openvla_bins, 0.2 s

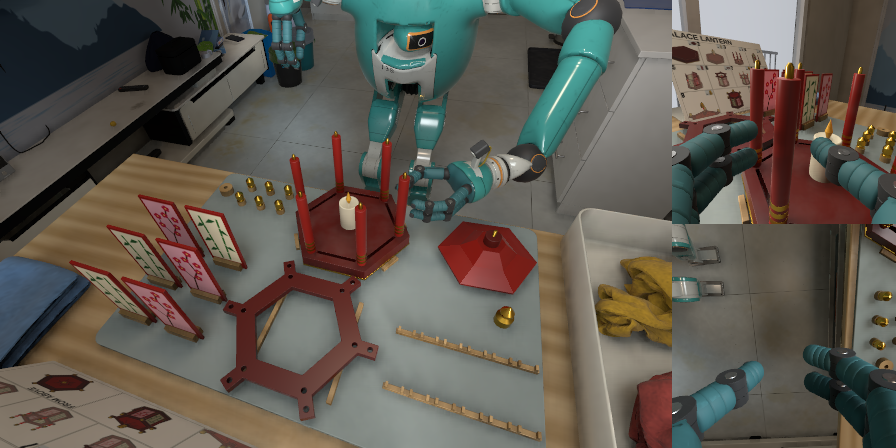R -90 -370 758, 7 67 74, -33 72 -61, 30, tips 0 -24 145, 12 22 147, -12 23 146. L 133 -48 606, -94 28 -17, -32 -70 64, 40, tips 0 29 145, 12 -28 146, -12 -28 146. Base. Camera 1340, -7 -67 -74

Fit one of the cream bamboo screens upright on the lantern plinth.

128 128 128 128 128 128 61 128 128 128 128 128 128 128 128 128 149 122 127 127 132 133 80 128 128 128 128 128 128 128 128 128 128 128 128
